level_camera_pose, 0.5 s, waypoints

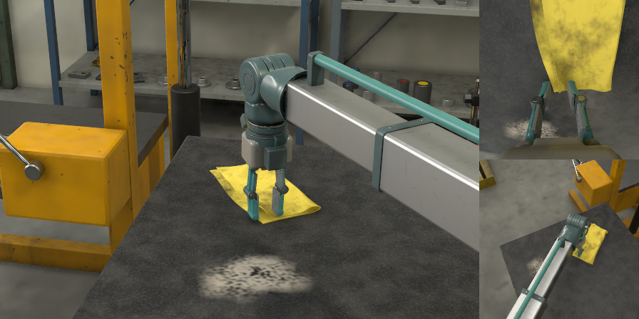R 48 646 1165, 0 100 0, 94 0 35, 30. Base. Camera 1547, 0 43 90, 100 -1 0
R512661541500600500594500535030 B500500500

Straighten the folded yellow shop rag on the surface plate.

R508661540499600500594501534038 B500499500
